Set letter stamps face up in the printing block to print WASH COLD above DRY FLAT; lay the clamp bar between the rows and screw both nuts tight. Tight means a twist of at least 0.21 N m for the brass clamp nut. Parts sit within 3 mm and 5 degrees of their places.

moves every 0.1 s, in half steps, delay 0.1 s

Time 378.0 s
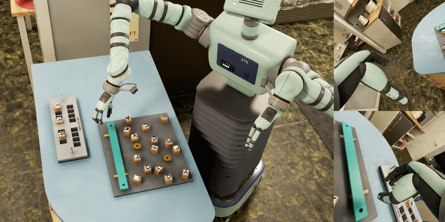C546 R465802521500600500443500418030t512518605i518560606m503561605e478724607 L590744460500600501561500579081t513510603i518411604m503410605e671733478

R582498482501466497500
R583496484501466497500
R585496483499466498500
R583496484499466498500
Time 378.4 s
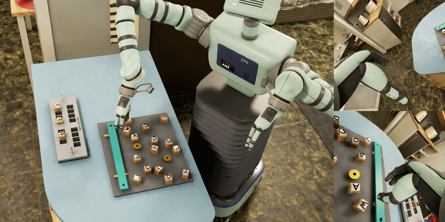C546 R484802516500600500466500406030t512518605i518560606m503561605e479722604 L590744460500600501561500579081t513510603i518411604m503410605e671733478

R581498485499466498500
R583498484499466498500
R582498482500466500500e516492457
R581498483500466500500
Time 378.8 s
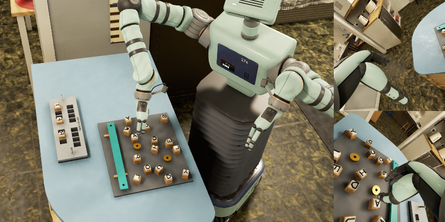C546 R502802512500600500492500400030t512518605i518560606m503561605e481722598 L590744460500600501561500579081t513510603i518411604m503410605e671733478

R581496485499466498500
R582496487499466498500
R582498487499466498500
R576500488500470500500
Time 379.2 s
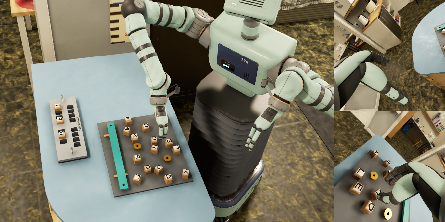C546 R521802508500600501518500402030t512518605i518560606m503561605e485720589 L590744459500600501561500579081t513510603i518411604m503410605e671733478

R568502489500476500500
R552508492499486498500
R535514497
R515510501
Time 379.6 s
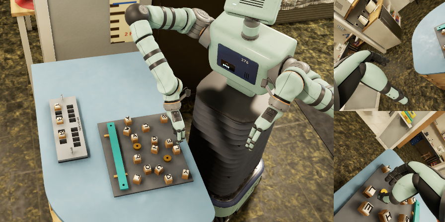C546 R534803505500600501533501405030t512518605i518560606m503561605e489721580 L590744459499600501561500579081t513510603i518411604m503410605e671733478

hold
hold
R501496504
R501498504t500498500i500502500m500502500
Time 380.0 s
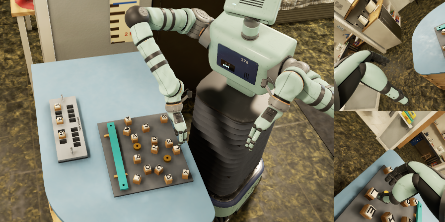C546 R535804505501600501532500405030t512518605i518560606m503561605e489722578 L590744459499600501561500579081t513510603i518411604m503410605e671733478

R499504503
R499512503
R501520502
R501526502498500501500
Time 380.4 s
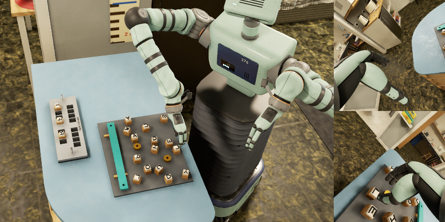C546 R535807505501600501532500405033t512516605i518562606m503563605e489723578 L590744459499600501561500579081t513510603i518411604m503410605e671733478

R500532500
R498536501
R499534503
R501530504
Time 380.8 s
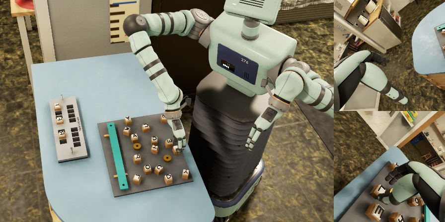C546 R535814505501600500533500405034t512516605i518562606m503563605e488730576 L590744459499600501561500579081t513510603i518411604m503410605e671733478

R501522504
R501516504
hold
R499500503
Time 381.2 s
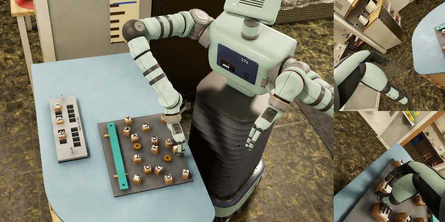C546 R535820505500600500533500405034t512516605i518562606m503563605e487735575 L590744459499600501561500579081t513510603i518411604m503410605e671733478

hold
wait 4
R499498504
hold
hold
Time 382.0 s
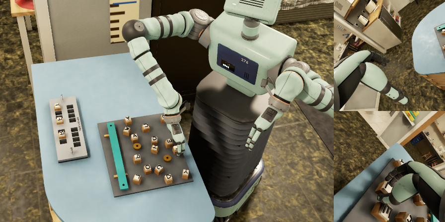C546 R535820505500600500532500405034t512516605i518562606m503563605e487735575 L590744459499600501561500579081t513510603i518411604m503410605e671733478

hold
Rt501506500i500494500m500495500
hold
Ri500494500m500495500
Rt500505500i500494500m500495500
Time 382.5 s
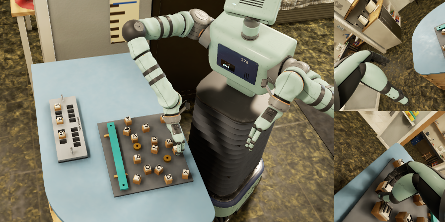C546 R535820505500600500532500405025t513521605i518558606m503559605e487735575 L590744459499600501561500579081t513510603i518411604m503410605e671733478

Rt500499500i500499500m500495500
Rt500501500i500498500m500499500
Rt501509498i500494498m500498499
Rt501518495i499489497m501497498
